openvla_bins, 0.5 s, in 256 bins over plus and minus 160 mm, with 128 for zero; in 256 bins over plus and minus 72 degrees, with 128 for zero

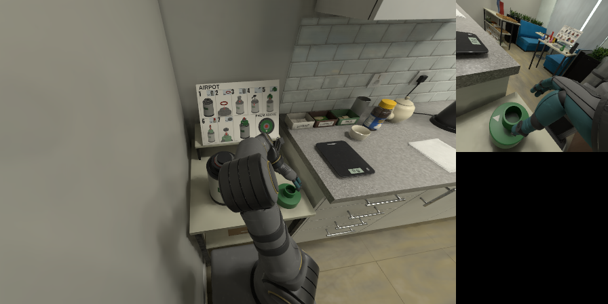R 254 114 656, 35 48 80, 56 58 -59, 72, tips 12 -3 105, 18 81 105, 3 82 105. Base. Camera 1480, 0 -71 -71

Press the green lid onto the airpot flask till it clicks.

139 142 146 129 135 135 228 128 128 128 128 128 128 128 128 128 128 128 128
